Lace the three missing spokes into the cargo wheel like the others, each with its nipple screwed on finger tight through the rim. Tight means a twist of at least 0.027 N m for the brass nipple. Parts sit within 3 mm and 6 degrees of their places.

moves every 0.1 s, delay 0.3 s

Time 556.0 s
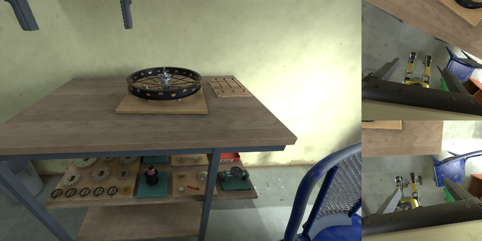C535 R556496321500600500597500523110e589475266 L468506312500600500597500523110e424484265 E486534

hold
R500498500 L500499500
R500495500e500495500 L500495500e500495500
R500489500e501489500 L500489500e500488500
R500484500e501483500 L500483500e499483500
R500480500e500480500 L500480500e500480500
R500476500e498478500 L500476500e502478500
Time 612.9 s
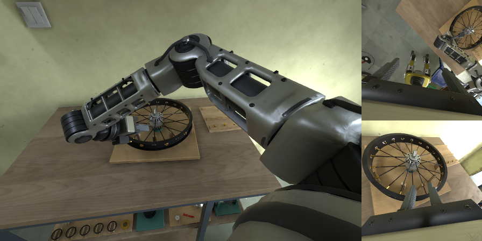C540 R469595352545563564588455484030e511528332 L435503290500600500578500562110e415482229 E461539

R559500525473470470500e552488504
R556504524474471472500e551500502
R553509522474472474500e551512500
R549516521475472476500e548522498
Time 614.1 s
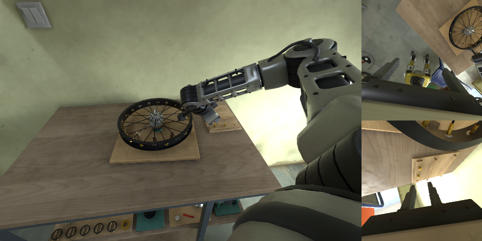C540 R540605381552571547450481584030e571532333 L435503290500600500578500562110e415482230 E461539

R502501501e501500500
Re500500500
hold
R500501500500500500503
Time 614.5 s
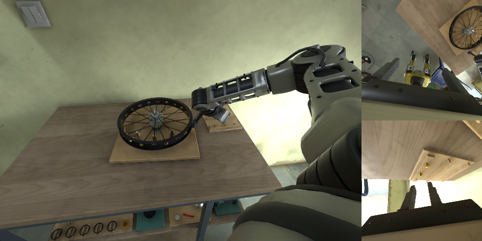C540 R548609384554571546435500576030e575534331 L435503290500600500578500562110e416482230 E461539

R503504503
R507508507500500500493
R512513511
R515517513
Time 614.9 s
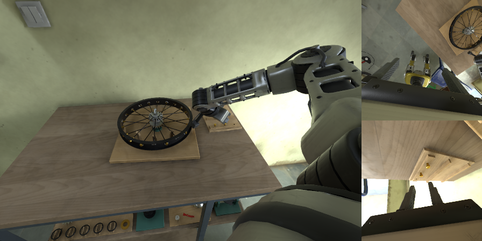C540 R548609384554571546435500576033e575534331 L435503290500600500578500562110e416482230 E461539

R512518510
R507516506
R503512503
R502509501
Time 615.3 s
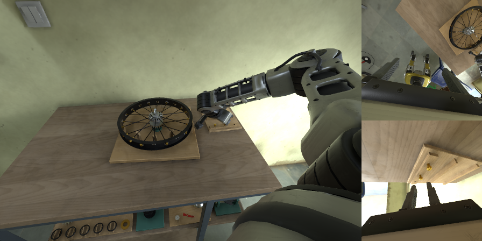C540 R554615389554571546435500576026e575536331 L435503290500600500578500562110e416482230 E461539

hold
R500501500
hold
R500500500500500500474
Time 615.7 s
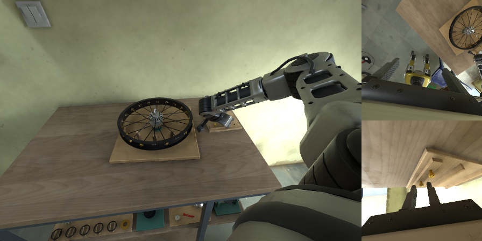C540 R555620390554571546435500576026e573538332 L435503290500600500578500562110e416482230 E461539

hold
hold
hold
hold
hold
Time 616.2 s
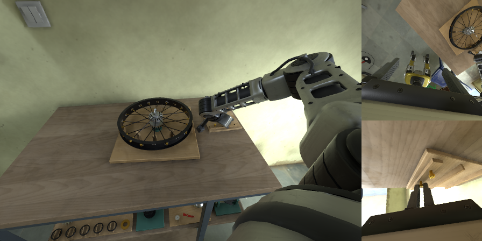C540 R555620390554571546435500576010e573538332 L435503290500600500578500562110e416482230 E461539

R500497500
R500493500500501500500
R497487498501503502500
R494481495501507506500
R488474488503515513500
R480470480505523519500
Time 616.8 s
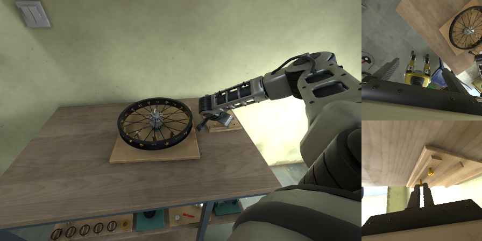C540 R555619390554571546435500576009e574538332 L435503290500600500578500562110e416482230 E461539

R473466475506530525500
R468464473506535529500
R464464472507538531500e511490493
R462466471508539531500e510491494
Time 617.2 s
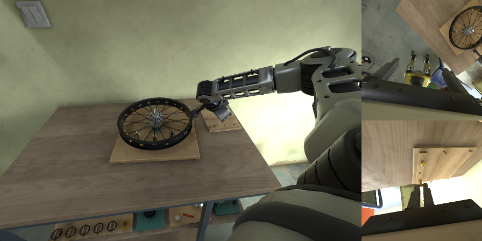C540 R548607383548580537459483590009e578535329 L435503290500600500578500562110e416482230 E461539

R460470470508539529500e506494496
R459477469508540527500e501496499
R457487468508542523500
R456497467508542520500
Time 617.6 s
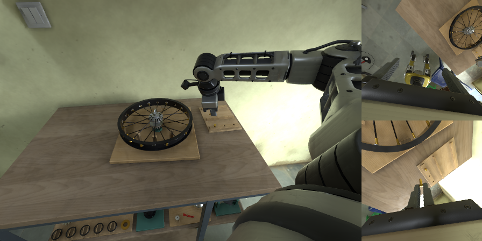C540 R532592372525593527524467591009e583532326 L435504290500600500578500562110e415482229 E461539

R456503467509540519500
R457506467510537518500
R459512469512529517500e468500514
R461518473516519514500
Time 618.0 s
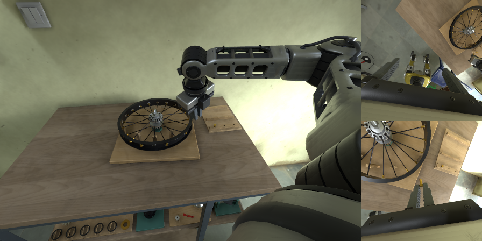C540 R516587360512595528576473560009e580531328 L435504290500600500578500562110e415482229 E461539

R465522477519511511500
R468524479521506509500
R469525480522504509500
R468526481521503509500
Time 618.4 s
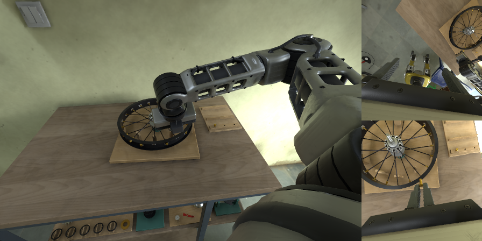C540 R498591347504590543597487518009e566531335 L435503290500600500578500562110e416482230 E461539

R472524486518502507500
R478522492515502506500
R487519501510501504500e476515494
R494516507505500502500
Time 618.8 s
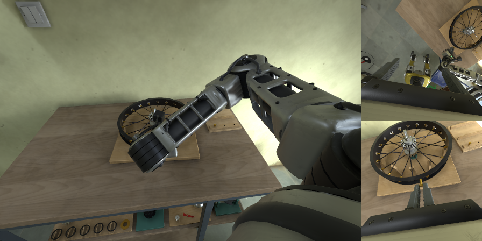C540 R484602338498572569600495508009e542541338 L435503290500600500578500562110e416482230 E461539

R498511508
R500507506
R500503504
hold
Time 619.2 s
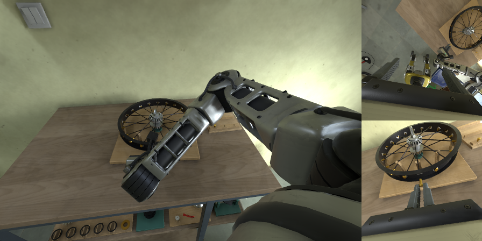C540 R477612338496559580600500506009e530549336 L435504290500600500578500562110e415482229 E461539

hold
R501498503
R501497506
R500498506
R499499505
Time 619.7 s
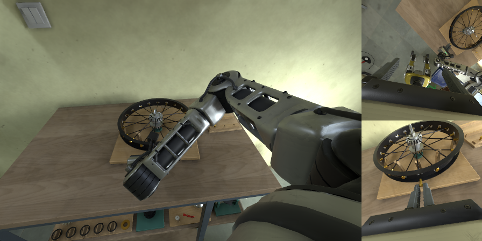C540 R477613340495560580600500506009e531550336 L435504290500600500578500562110e415482229 E461539

R499498505
R500498505
R501499504
R502500503
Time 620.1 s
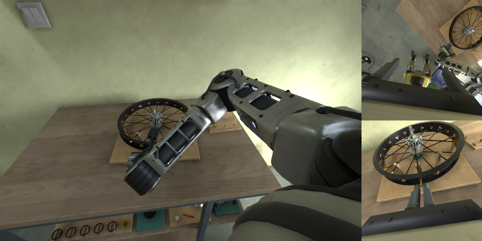C540 R477612342495560580600500506009e532549337 L435504290500600500578500562110e415482229 E461539

R504500504
R505500504
hold
hold
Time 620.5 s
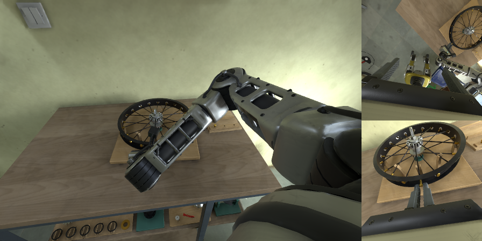C540 R477612343495560580600500506009e534548337 L435504290500600500578500562110e415482230 E461539

R504501500
R504502497
R503501499
R499499503
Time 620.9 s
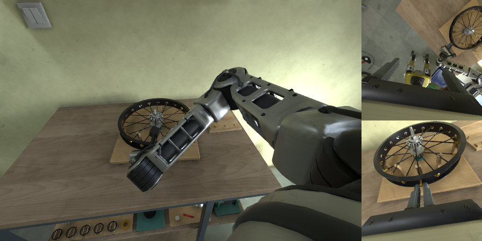C540 R478612343494560580600501507009e535548337 L435504290500600500578500562110e415482230 E461539

R498499505
R497500503
R496500503
R495500503
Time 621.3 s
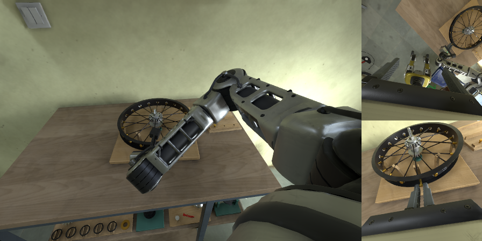C540 R478612343495560580600500506009e534549337 L435504290500600500578500562110e415482229 E461539

hold
hold
R499500501500500500500
hold
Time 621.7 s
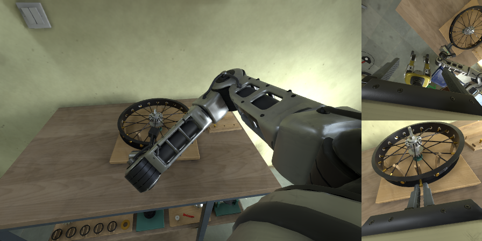C540 R478612343496560580600500505009e533549337 L435504290500600500578500562110e415482230 E461539

R500500500
R501499502
R502499504
R501499505
R500499505e500495501
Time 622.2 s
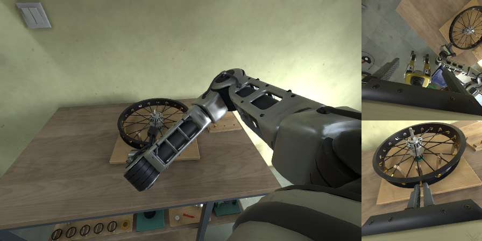C540 R477612344496560580600500505009e533549337 L435504290500600500578500562110e415482229 E461539

hold
hold
hold
R500500500500500500515
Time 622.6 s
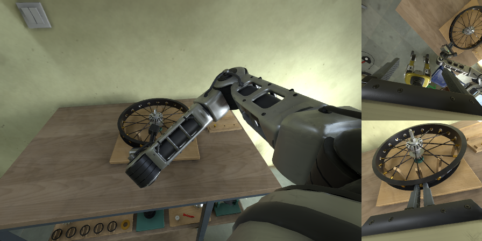C540 R477611346495560580600500506009e534547337 L435504290500600500578500562110e415482229 E461539

R500500500500500500511
hold
hold
R500501498
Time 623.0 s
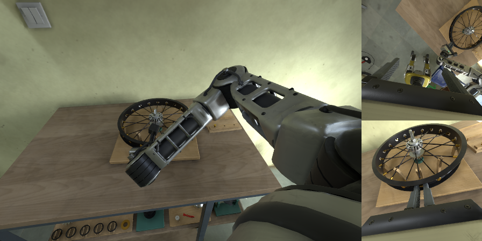C540 R477611346496560580600500505024e534547337 L435504290500600500578500562110e415482229 E461539

R500503492
R500504489
R500503491
R500503494
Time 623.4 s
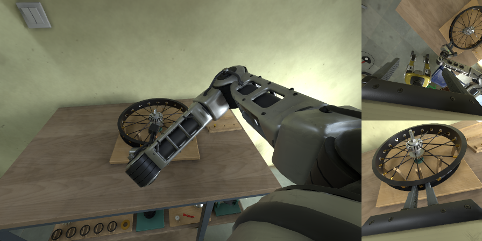C540 R477612346496560580600500505020e534547337 L435504290500600500578500562110e415482229 E461539

hold
hold
R501499500500500500486
hold
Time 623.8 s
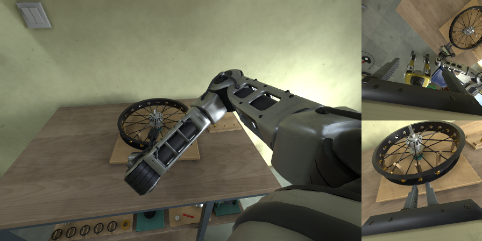C540 R477613342495560580600500506020e532549337 L435504290500600500578500562110e415482229 E461539

R500500501
hold
hold
R500499503
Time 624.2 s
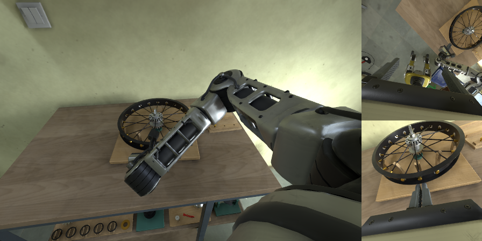C540 R478613342495560580600500506003e532549337 L435504290500600500578500562110e415482229 E461539

R500498506
R499498506
R499498504
R499498504
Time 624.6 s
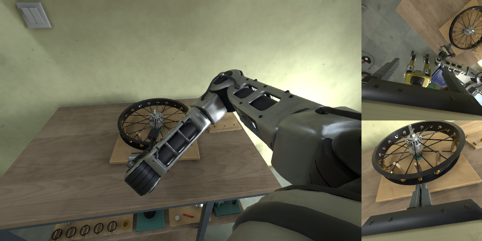C540 R477613342495560580600500506003e533549337 L435504290500600500578500562110e415482229 E461539

R500498504
hold
R500499504
hold
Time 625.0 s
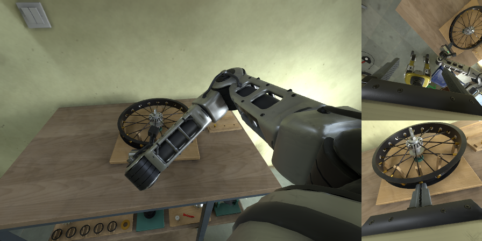C540 R477612344495560580600500506003e534548337 L435504290500600500578500562110e415482229 E461539

hold
R500498500
R501496495501501500509
R502489488500500499500
R505483484496498498513e502489502
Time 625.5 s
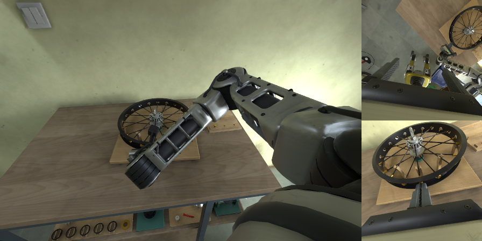C540 R477612344495560580600500506003e534548337 L435504290500600500578500562110e415482230 E461539

R513479491489495494500
R523479501481491489504
R534484513474486484500
R540488522470482481500e571467492
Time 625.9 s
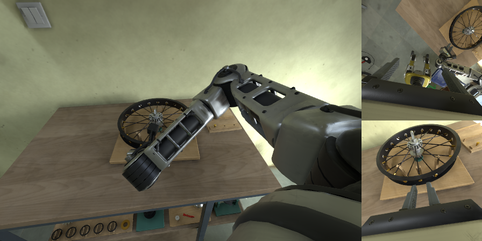C540 R479606339495564577600498508025e534546337 L435504290500600500578500562110e415482229 E461539

R540491526473477481500e560471487
R538493526480472481500e545482486
R538497527487465480500e535494487
R538499529492459480504e529500487
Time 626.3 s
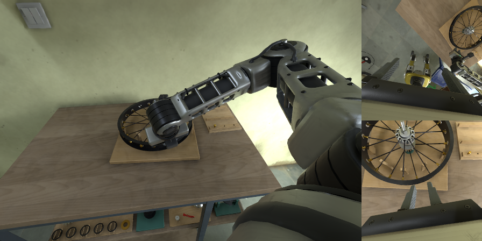C540 R494600346500589547592482534029e558533337 L435504290500600500578500562110e415482229 E461539

R537502529495456479500e521501490
R534504527496456478500e514502493
R531506524498459476497e506500497
R528509521500462475500e500501500
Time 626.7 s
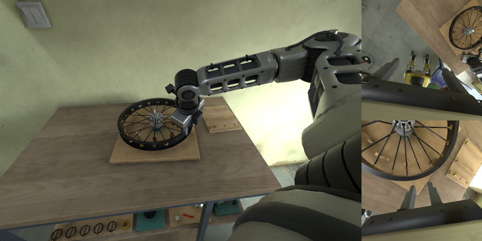C540 R510598358506595531553470579033e575527331 L435503290500600500578500562110e415481230 E461539

R525511520501463474500e497503502
R523512520501464473500e497508502
R522512520502465473500e499509501
R521512520502465473500e502510500
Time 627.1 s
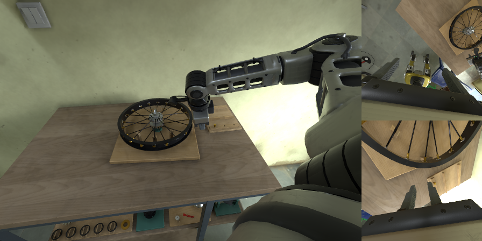C540 R523602367520591536488466593030e579529329 L435504290500600500578500562110e415482229 E461539

R520511518502467474500e504509499
R518510516502470477500e507510497
R514507513501476482500e508509495 Le500502501
R509505508501484488500
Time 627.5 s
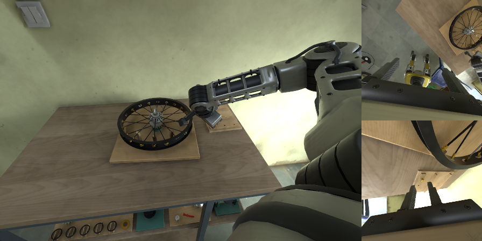C540 R532606375531581549437479575030e579532329 L435503290500600500578500562110e416482229 E461539

R504502504501492494500
R501501501
hold
R500500500500500500500
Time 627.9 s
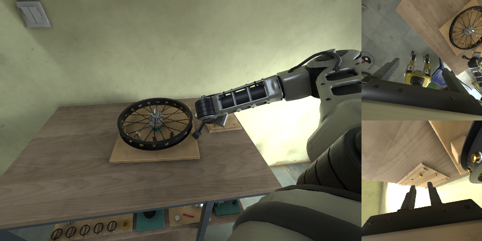C540 R539610380532571562412499547030e581535328 L435503290500600500578500562110e415482230 E461539

R500500500500500500503
R501502503
R503506507500500500493
R507511512
R509515517
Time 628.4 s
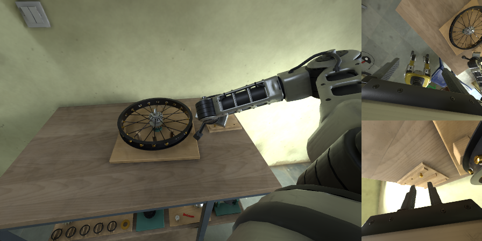C540 R539610381532571563411501545030e581536328 L435503290500600500578500562110e415482230 E461539

R508517515
R505517510
R502513505
R501509502
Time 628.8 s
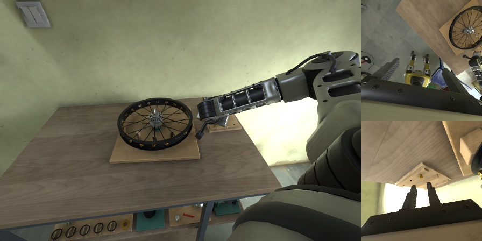C540 R542614386532571563411501545026e580537328 L435503290500600500578500562110e415482230 E461539

R501505501e501505499
hold
hold
R500499500500500500474
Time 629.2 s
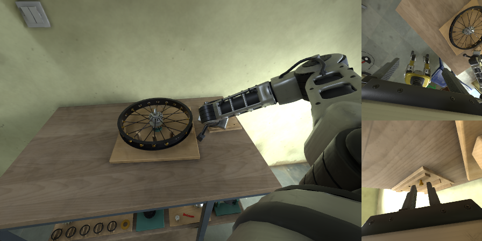C540 R543620389532570563411501545026e578538329 L435503290500600500578500562110e415482230 E461539

hold
hold
hold
hold
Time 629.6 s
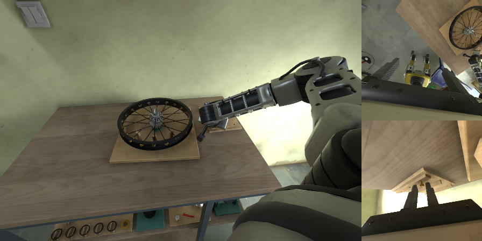C540 R543620389532571563411501545010e578539329 L435503290500600500578500562110e415482230 E461539

hold
R500497500
R500494499500500501500
R500489496498501503500
R500485492495502506500
R501481484489504513500
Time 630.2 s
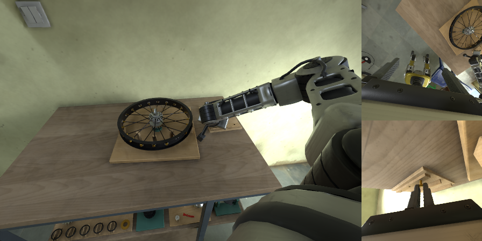C540 R543620389532571563411501545009e579539329 L435503290500600500578500562110e415482230 E461539

R502478475483507520500
R503478466480513527500
R503480461481519530500
R504484461486527530500
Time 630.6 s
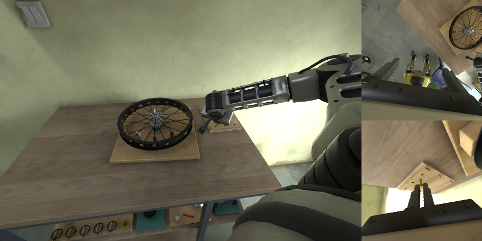C540 R544614385526579556412495548009e586537325 L435503290500600500578500562110e416482230 E461539

R505488464490534528500
R505491467493537527500
R503491470495537528500e525509455
R501491475495535531500e523513450
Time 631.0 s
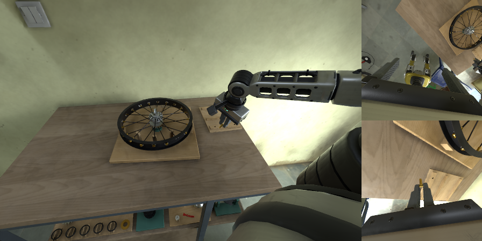C540 R545605369500595531436476573009e601536310 L435503290500600500578500562110e415482230 E461539

R500490479496533534500e519516445
R500489482496531536500e514519441
R500487484497530536500e508522440
R500487487498528533500
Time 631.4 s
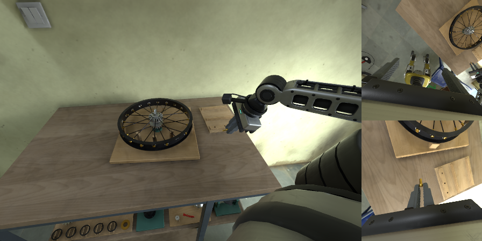C540 R546601355471590531504469595009e612540291 L435504290500600500578500562110e415482230 E461539

R500489489498524529500e501508454
R500492492499517522500e500494470
R501495494499511514500e501489482
R501498497e501493492
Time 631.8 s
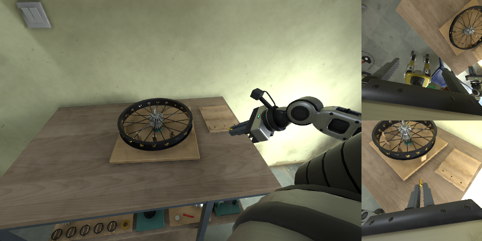C540 R546596350448572545552485584009e615549265 L435504290500600500578500562110e415482230 E461539

R500500499500501502500e500498498
hold
hold
R500500500500500499500
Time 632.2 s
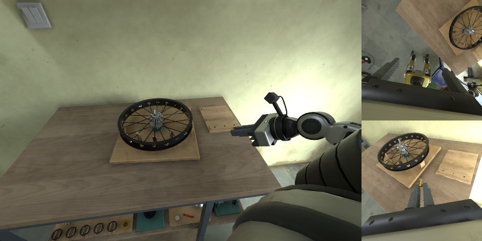C540 R546593347441560555568500573009e615547256 L435504290500600500578500562110e415482230 E461539

B500500505
B500500515
B500500526
B500500536
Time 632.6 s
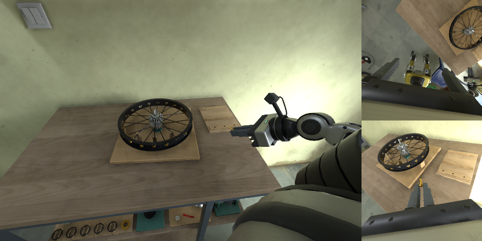C540 R546593347442560555569500573009e615547256 L435504290500600500578500562110e415482230 E461539

R499500500 B500500545
L499500499 B500500554
B500500562
B500500568
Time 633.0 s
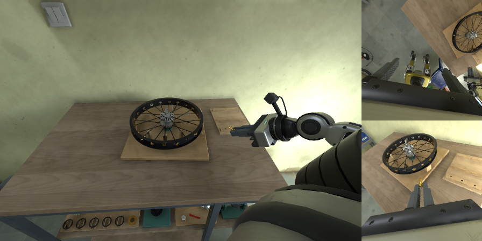C540 R546593347442560555568500573009e616546255 L435504290500600500578500562110e415482231 E461539

B500500573
R499500500 B500500576
B500500578
B500500579
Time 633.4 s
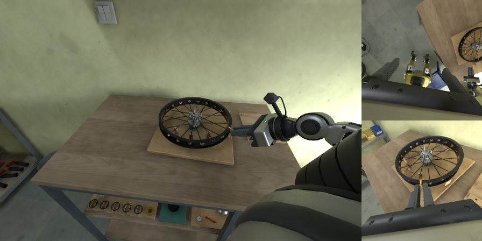C540 R546594347442560555568500573009e616546254 L435504290500600500578500562110e415482232 E461539

B500500579
B500500576
B500500572
B500500567
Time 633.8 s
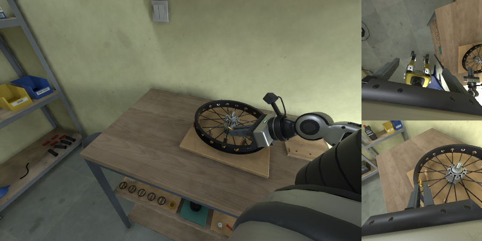C540 R545594347442560555568500573009e616546254 L435504290500600500578500562110e415482232 E461539

B500500561
R501500500 B500500553
B500500544
B500500535
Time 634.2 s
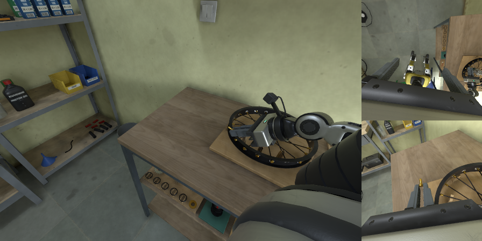C540 R545594347442560555568500573009e615546257 L435504290500600500578500562110e415482229 E461539

R501500500 B500500525
L501500501 B500500514
R502500500 B502500505
B511500500
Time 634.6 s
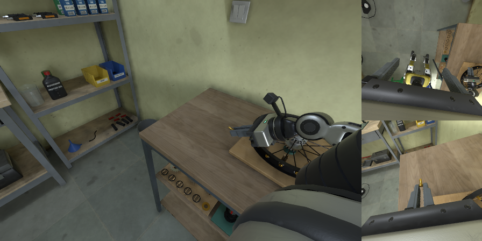C540 R546594347442560555568500573009e616546256 L435504290500600500578500562110e415482230 E461539

R500500500 B524500499
B538500500
B549500501
B557500501
